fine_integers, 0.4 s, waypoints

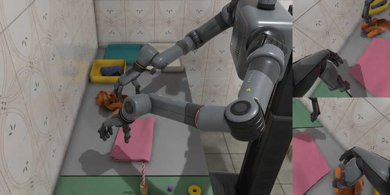R 576 10 962, -3 -1 -100, 93 37 -3, 63, tips 17 7 124, 27 86 125, 6 86 124, -16 86 121. L 576 289 963, -3 1 -100, -92 38 3, 62, tips 17 -7 124, 27 -86 125, 6 -86 125, -16 -86 121. Base. Camera 379 1099 1734, 8 -81 -58, -99 -10 0
57586,960,96150,-17498,-25872,367,6259,1653,694,12388,2712,8587,12463,560,8620,12435,-1606,8579,12126,57575,28926,96272,17379,-25957,-352,6218,1658,-722,12394,2709,-8554,12474,560,-8626,12465,-1608,-8589,12085,0,0,0

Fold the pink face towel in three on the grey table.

58477,2058,94650,-18091,-25130,689,5239,1654,1193,12388,2691,7965,12464,560,7988,12439,-1593,7981,12126,58176,27984,94772,18085,-25211,-698,5265,1662,-1132,12395,2692,-7922,12473,560,-7958,12470,-1589,-7972,12085,-2,2,0
